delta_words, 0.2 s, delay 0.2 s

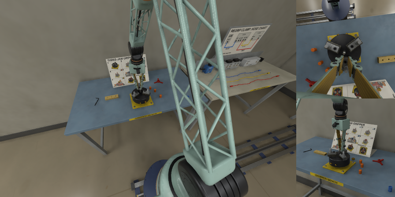R -81 599 688, 0 100 0, -100 0 -1, 19. Camera 745, 0 74 67, 100 0 0

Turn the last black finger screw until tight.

R right 3 ccw 17
